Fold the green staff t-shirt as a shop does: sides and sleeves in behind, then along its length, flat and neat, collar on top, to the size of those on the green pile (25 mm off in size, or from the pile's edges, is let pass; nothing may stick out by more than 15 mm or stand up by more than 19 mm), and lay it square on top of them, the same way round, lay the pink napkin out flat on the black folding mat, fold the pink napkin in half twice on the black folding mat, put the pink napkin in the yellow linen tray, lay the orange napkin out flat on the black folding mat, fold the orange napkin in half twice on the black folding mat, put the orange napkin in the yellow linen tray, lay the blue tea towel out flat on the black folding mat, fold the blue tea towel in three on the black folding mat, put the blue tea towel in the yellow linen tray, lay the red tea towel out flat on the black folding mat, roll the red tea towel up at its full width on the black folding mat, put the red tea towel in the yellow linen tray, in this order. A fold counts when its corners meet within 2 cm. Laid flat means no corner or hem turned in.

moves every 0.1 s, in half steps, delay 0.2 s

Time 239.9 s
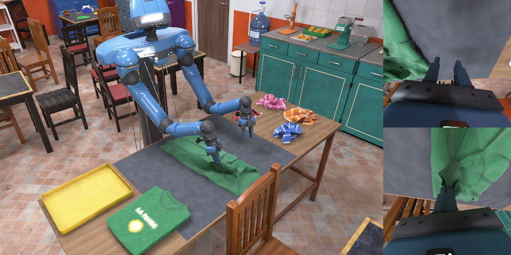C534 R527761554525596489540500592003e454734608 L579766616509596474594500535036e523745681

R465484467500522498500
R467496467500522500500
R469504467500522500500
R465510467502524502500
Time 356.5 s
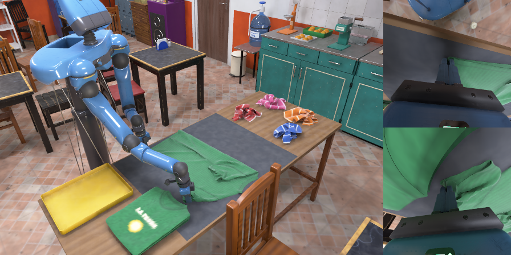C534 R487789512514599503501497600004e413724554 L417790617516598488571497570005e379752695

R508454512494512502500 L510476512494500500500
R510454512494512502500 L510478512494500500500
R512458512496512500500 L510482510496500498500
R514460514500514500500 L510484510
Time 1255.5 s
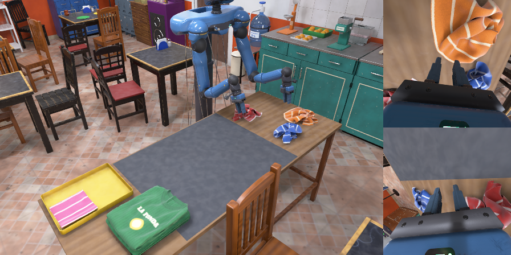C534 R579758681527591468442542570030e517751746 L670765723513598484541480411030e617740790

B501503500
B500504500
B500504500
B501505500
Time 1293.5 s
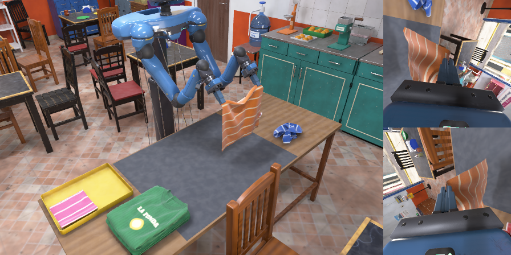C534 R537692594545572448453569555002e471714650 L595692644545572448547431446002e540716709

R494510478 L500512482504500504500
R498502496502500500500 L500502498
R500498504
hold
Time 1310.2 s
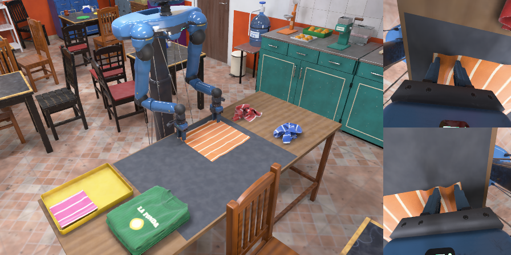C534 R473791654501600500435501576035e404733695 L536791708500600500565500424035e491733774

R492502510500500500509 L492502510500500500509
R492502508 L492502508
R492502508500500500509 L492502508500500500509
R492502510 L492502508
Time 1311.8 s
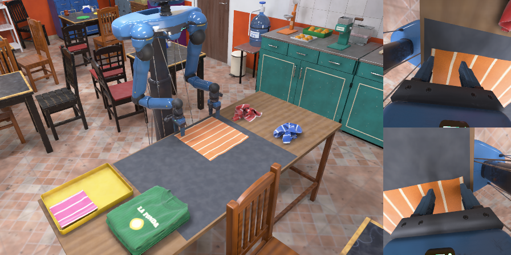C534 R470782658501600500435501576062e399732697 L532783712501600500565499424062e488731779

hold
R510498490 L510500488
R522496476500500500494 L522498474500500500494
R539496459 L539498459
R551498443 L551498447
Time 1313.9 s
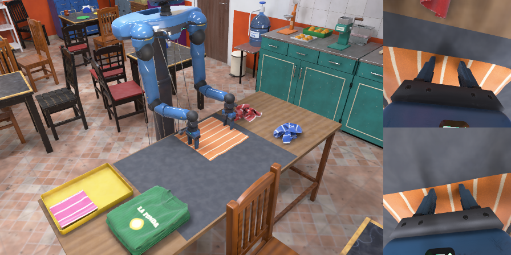C534 R493791631500600500435500576056e429736679 L556791686500600500565500424056e508736749

R500508500500500500490 L500508500500500500490
R500508500500500500490 L500508500500500500490
R500508500500500500490 L500508500500500500490
hold
R500508500500500500503
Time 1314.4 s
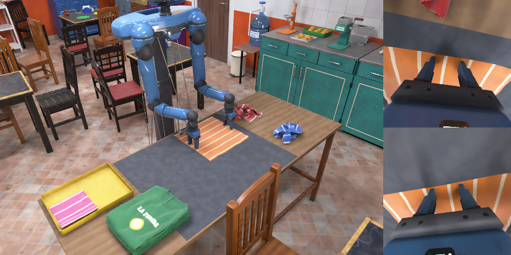C534 R493791631500600500435500576048e429736679 L556791686500600500565500424056e508736749

L500508500500500500503
R500508500500500500490 L500508500500500500495
R500508500500500500490
R500508500500500500490
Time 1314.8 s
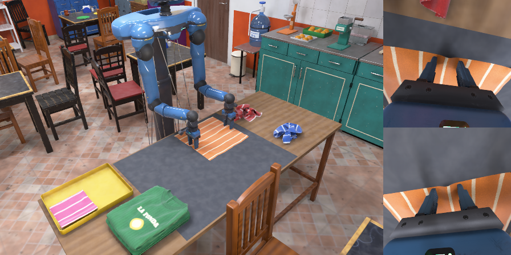C534 R493791631500600500435500576049e429736679 L556791685501600500565500424049e508736749

hold
L500508500500500500490
hold
R500508500500500500494 L500508500500500500494
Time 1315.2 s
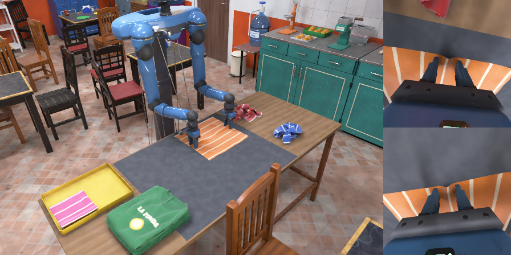C534 R493791631500600500435500576039e429736679 L556791686501600500565500424039e508736749

hold
hold
hold
hold
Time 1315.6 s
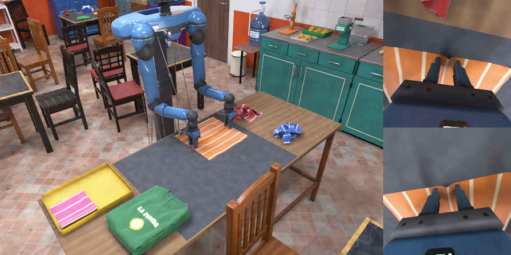C534 R493791631500600500435500576036e429736679 L556791686501600500565500424034e508736749

hold
R502508500500500500492 L500506498500500500492
hold
hold
R500506498
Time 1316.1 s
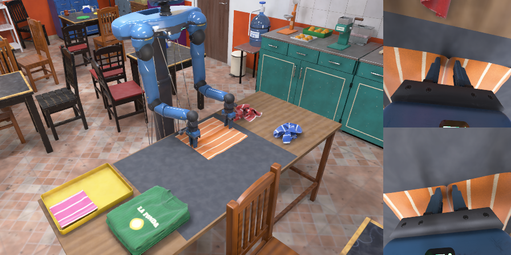C534 R493791631500600500435500576026e429736679 L556791686501600500565500424034e508736749

hold
hold
R500506500500500500493 L502506500500500500493
hold
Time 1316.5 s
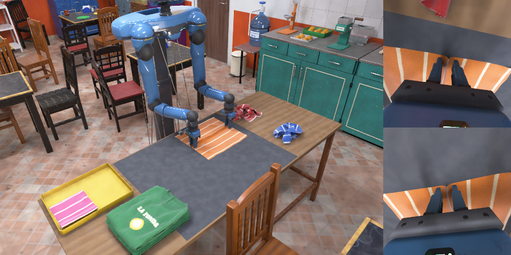C534 R493791631500600500435500576026e429736679 L556791685501600500565500424026e508736749

hold
R500506500500500500504
hold
hold
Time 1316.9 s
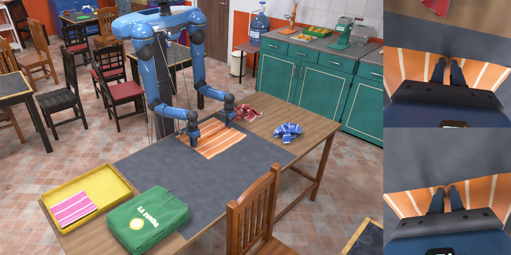C534 R493791631500600500435500576019e429736679 L556791685501600500565500424019e508736749

R500506500500500500493 L502506500500500500493
hold
R500506500502500500492
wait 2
R500506500500500500495 L500506500500500500495
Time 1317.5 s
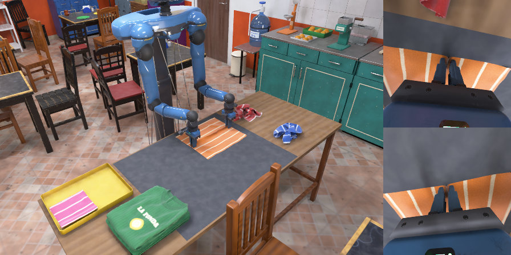C534 R493791631500600500435500576012e429736679 L556791685501600500565500424013e508736749

hold
R500506500500500500503
R500504500500500500495 L502506500500500500495
hold
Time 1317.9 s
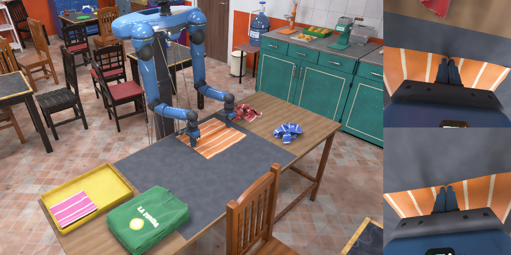C534 R493791631500600500435500576005e429736679 L556791686501600500565500424006e508736749

hold
hold
hold
hold
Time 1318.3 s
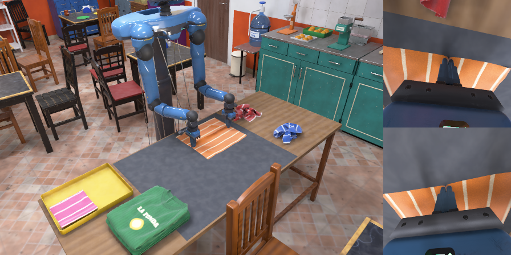C534 R493791631500600500435500576002e429736679 L556791686501600500565500424002e508736749

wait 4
R500482498496500496500 L502482498496500496500
R502458498492500492500 L504458496492500494500
R504432496490500492500 L504434496490500492500
R504418496488500492500 L502422496490500490500
R506420494488500490500 L504422492488500490500
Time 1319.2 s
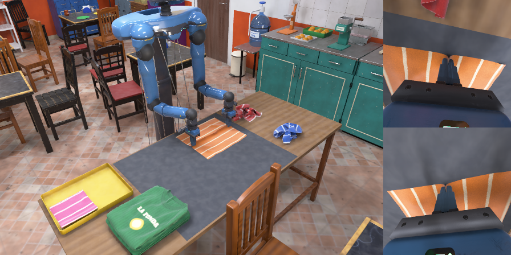C534 R494786631504600497435505576002e427736680 L557786685503600497565496424002e507736751

R510430488488500490500 L510428486486500490500
R516432480486500490500 L516432482486500488500
R520432474486500488500 L520434476488500488500
R522438472486500488500 L522440474488500488500
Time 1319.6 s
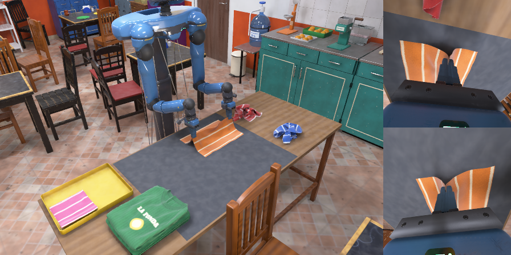C534 R495769629511599488436516575002e427736681 L558770683511599487564483425002e506736752

R524446472486500488500 L524446472486500490500
R529450468488500490500 L529448468488500490500
R531452464492500492500 L533452465490500492500
R537456457492500494500 L537454457490500494500
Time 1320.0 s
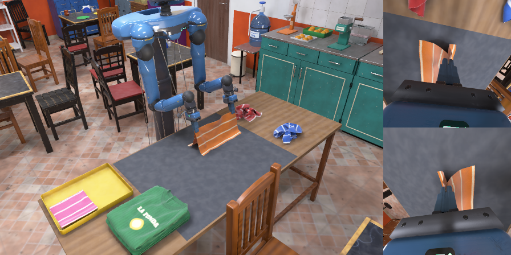C534 R500755624520595477438530573002e430736678 L563756678519596478562471427002e509736748

R541462451492500494500 L543460451492500494500
R543470451492502492500 L545470449492500492500
R543480453492502492500 L545480451492500492500
R543490453494500496500 L545488451
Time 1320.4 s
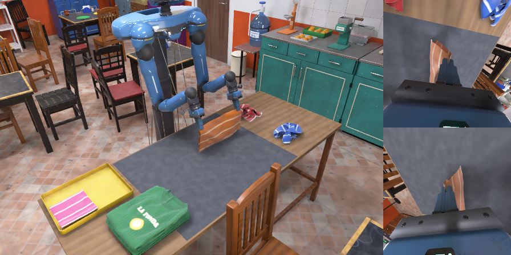C534 R508746614525593472440538570002e439734672 L571746668524593471560462429002e516734739

R545498449 L545494449
R549504445 L545500445
R547504447 L545504445
R537502459 L537504457
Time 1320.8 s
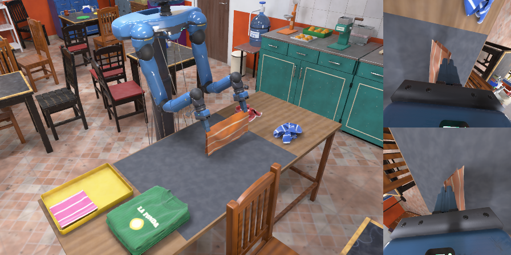C534 R517743603527591468441542569002e447731664 L581743657527591468559458431002e523731730

R526498472 L524502472
R512496488498500498500 L510498488
hold
L500498502
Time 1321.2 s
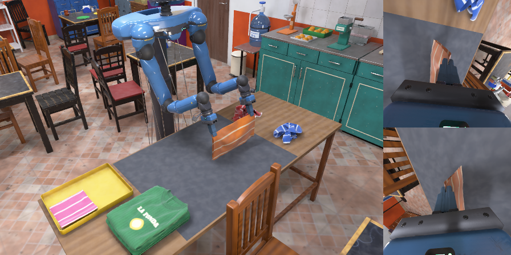C534 R526744593527591468441542569002e454726658 L589744647527591469559458431002e529727722

hold
L500500500
hold
hold
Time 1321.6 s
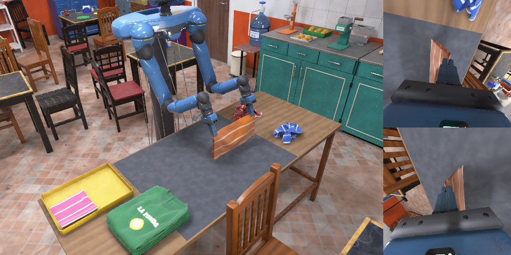C534 R526744593528590468442543569002e454726658 L589744647528591468559458431002e529726722

hold
hold
hold
hold
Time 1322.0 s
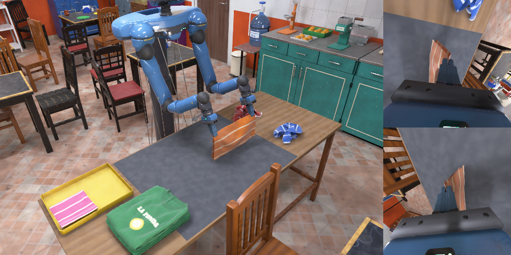C534 R526744593528590468442543569002e454726658 L589744647528591468559458431002e529727722

hold
hold
hold
hold
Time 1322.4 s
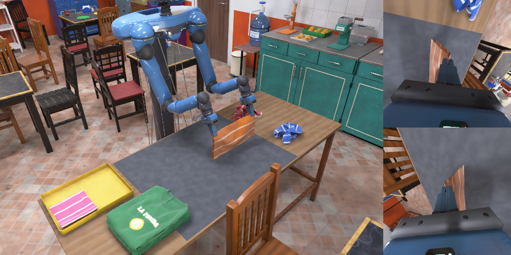C534 R526744593528590468442543569002e454726658 L589744647528591468559458431002e529727722

hold
hold
hold
hold
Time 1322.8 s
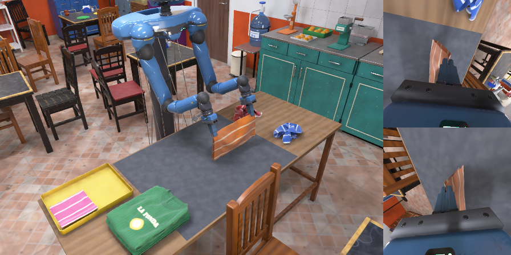C534 R526744593528590468442543569002e454726658 L589744647528591468559458431002e529727722

hold
hold
hold
hold
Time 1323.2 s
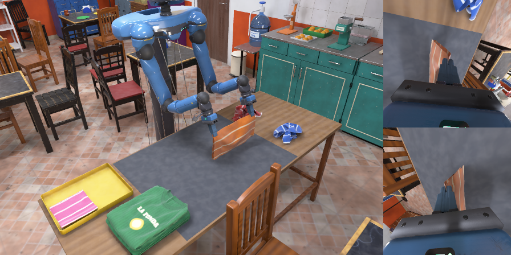C534 R526744593528590468442543569002e454726658 L589744647528591468559458431002e529727722

hold
hold
hold
hold
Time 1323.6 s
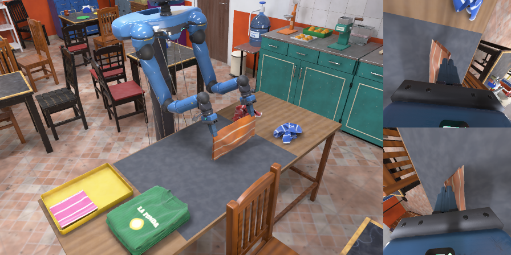C534 R526744593528590468442543569002e454726658 L589744647528591468559458431002e529727722

hold
hold
hold
R498514502 L498514502498500498500
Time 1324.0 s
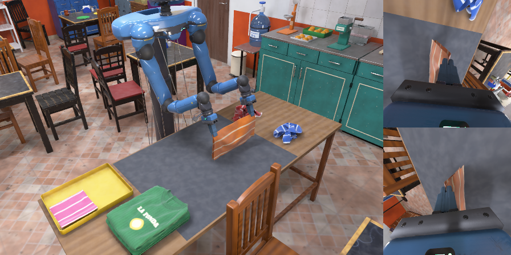C534 R526744593528590468442543569002e454726658 L589744647528591468559458431002e529727722

R496528504498500498500 L496528504496500498500
R492530510496500496500 L490530512496500498500
R484526518 L484524520
R478524526498500498500 L478524528498500498500
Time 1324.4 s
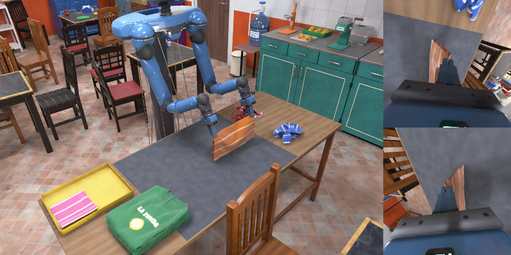C534 R526747593528590467442543569002e453727659 L589747647528590467558457431002e528728724

R476524530498500498500 L473524532498500498500
R474524530498500498500 L473524532498500498500
R474524528498500498500 L474524530498500498500
R472524530498500498500 L472524530498500498500
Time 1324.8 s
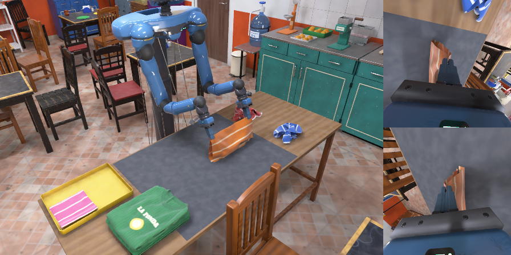C534 R521753598530589466443546568002e446731665 L585753652529589466558455432002e522731731

R469524532498500498500 L470526530498500498500
R469524534498500498500 L469526532498500498500
R469526534498500498500 L471526532498500498500
R471526532496500498500 L473526532498500498500
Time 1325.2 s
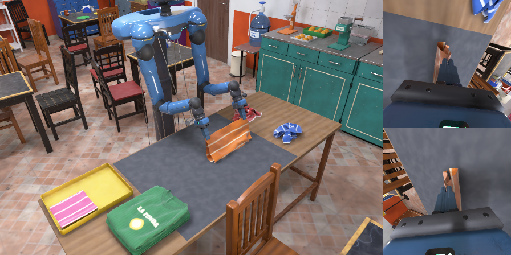C534 R515758605531588464443548567002e437734672 L579758659531588464557453433002e515734740

R473526532 L473526532496500498500
R476526530498500498500 L471526532
R476526528498500498500 L473526532498500498500
R474524530496500498500 L473526532498500496500
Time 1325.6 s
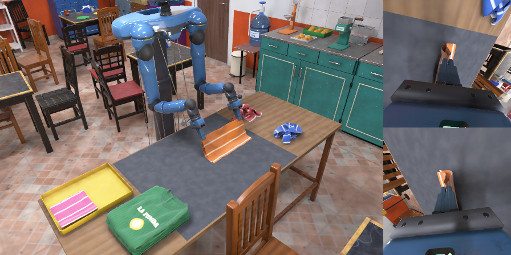C534 R509764612532587462444550566002e428736680 L572764666532587462556451434002e508736750

R473524532496500498500 L473526534496500496500
R473526532498500498500 L473526534
R474526530498500496500 L473528532498500498500
R473528532496500496500 L474528530496500498500
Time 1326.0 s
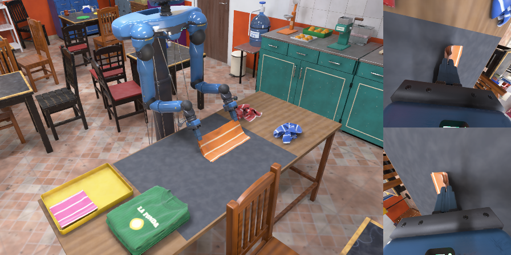C534 R503770619534585460445552565002e419736686 L566770673534585461555448435002e500736760

R473530536 L471530532496500498500
R471532536498500498500 L469530536496500496500
R469532536496500496500 L467530535496500496500
R469530536496500496500 L469528534496500498500
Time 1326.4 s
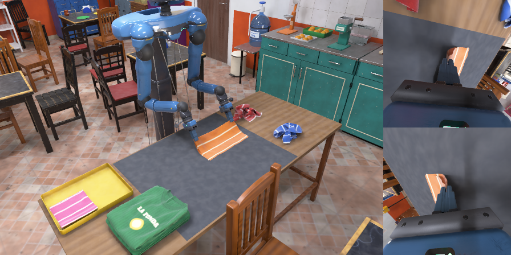C534 R498776626535584459446554564002e409735692 L561776680535584459555446436002e493734769

R469526534496498496500 L471528532498500498500
R471526532 L473526534498500498500
R471526532498500498500 L475524534498500498500
R478522528 L480518528498500498500
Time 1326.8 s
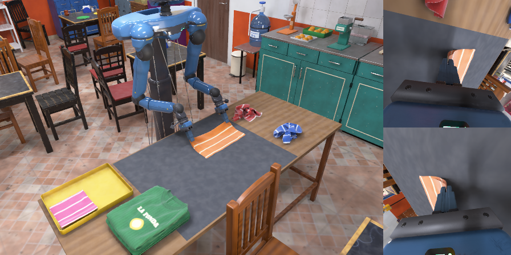C534 R491783634538582456447558562002e398732697 L554783688537582457553443437002e487731779

R484514520 L484514518498500498500
R492506510 L490508508
hold
hold
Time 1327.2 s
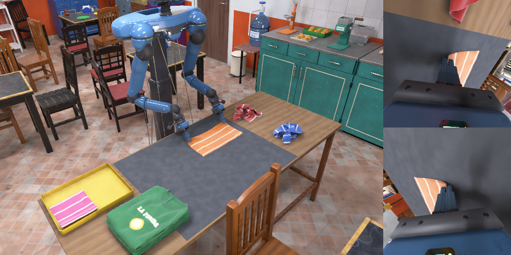C534 R486787640539581456448559562002e391729698 L549787694538581456552441438002e483727786

R500500500
hold
L500498502
R500500500498500500514 L500498500500500500514
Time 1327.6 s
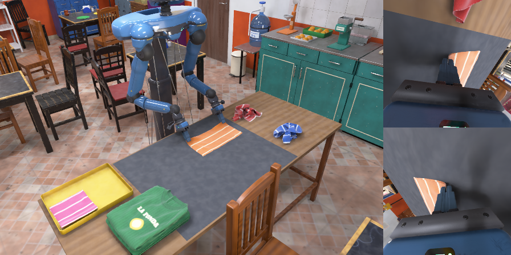C534 R486788640538581456448559562002e390729698 L549788694538581455552441438002e483727787

R500500498498500500507 L500500500500500500507
R502498496500500500513 L502500498500500500513
R504496496 L502496498
R504494496500500500504 L504494496500500500512
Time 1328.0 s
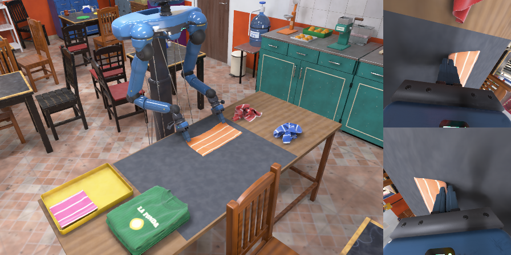C534 R486788640538581455448559561014e390729698 L549788694538581456552441438005e483727787

R504494496 L504494494
R504496496 L504496494
R502496494 L502496496
R500496498 L500498500
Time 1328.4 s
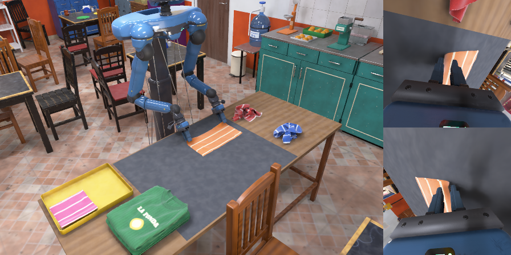C534 R487787639538581455448559562020e391729698 L550786693538581456552441438021e484728786

R498498504 L496498504
R492498510 L490498510
R486496516 L486498516
R484496518 L486498518
